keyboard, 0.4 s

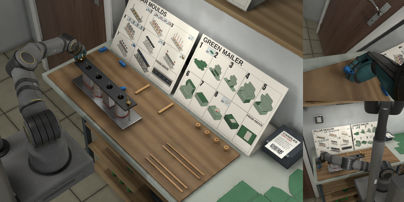R -311 1323 1559, 0 100 0, 34 0 94, 14, tips 13 26 105, 20 53 105, 5 53 105. Base. Camera 1349, 1 71 70, 100 -1 0

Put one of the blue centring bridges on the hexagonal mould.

> x14 thumb 0 3 -1 index -1 -4 -1 middle 0 -3 -1
